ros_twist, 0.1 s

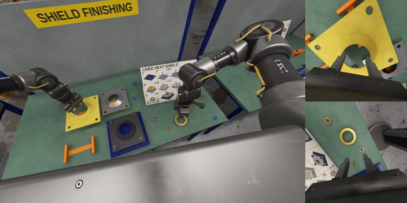R 365 -212 193, 0 0 -100, -98 18 0, 42. L 523 392 144, 1 0 -100, 81 -58 1, 59. Base. Head -10 58. Camera 118 -12 773, 52 -9 -85, -17 -98 0

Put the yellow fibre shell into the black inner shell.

right_twist: {linear: {x: 0.000, y: 0.000, z: 0.000}, angular: {x: 0.00, y: 0.00, z: 0.00}}
right_gripper: {position: 0.042}
left_twist: {linear: {x: -0.112, y: -0.194, z: 0.020}, angular: {x: 0.00, y: 0.00, z: 0.00}}
left_gripper: {position: 0.063}
cmd_vel: {linear: {x: 0.000, y: 0.000}, angular: {z: 0.00}}
head: {pan: 0.00, tilt: 0.00}
